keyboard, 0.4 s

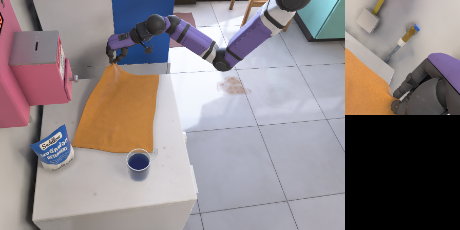R -164 879 881, -30 95 -5, -94 -31 -15, 0, tips 16 38 121, 22 53 121, 3 49 124, -12 47 120, -27 49 106. Base. Camera 1009, 8 81 58, 100 -9 0

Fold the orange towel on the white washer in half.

> d10 r2 w2 e2
